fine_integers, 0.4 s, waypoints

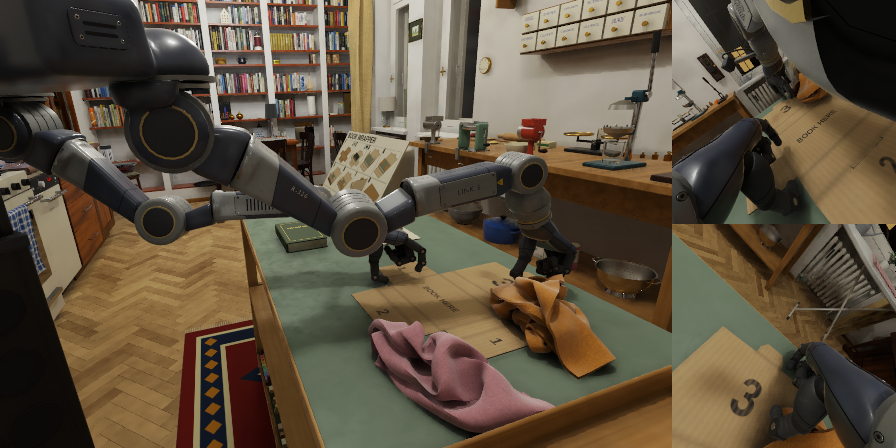R 489 -656 11, -22 7 -97, 74 -64 -22, 37, tips 15 11 113, 15 82 114, 6 44 75, -10 40 66, -22 39 59. L 406 -416 14, 2 -35 -94, -50 81 -31, 37, tips 16 -11 113, 15 -83 114, 7 -44 74, -10 -40 66, -21 -39 59. Base. Camera -268 -640 368, 83 46 -32, 48 -88 -4
48872,-65606,1082,-26983,-12420,2578,3703,1490,1074,11307,1506,8196,11382,629,4356,7469,-996,4020,6589,-2154,3915,5948,40612,-41631,1438,7892,-29114,5368,3692,1571,-1121,11292,1536,-8274,11411,669,-4351,7400,-984,-4034,6604,-2091,-3916,5929,0,0,0

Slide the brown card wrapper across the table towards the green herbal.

48928,-63594,889,-26844,-12503,2597,3785,1473,1089,11329,1510,8378,11481,630,4357,7480,-1039,4015,6525,-2080,3931,5886,40559,-41137,1287,8018,-29098,5385,3742,1387,-1042,11397,1540,-8279,11407,623,-4354,7403,-990,-4033,6657,-2096,-3931,5914,9,3,3
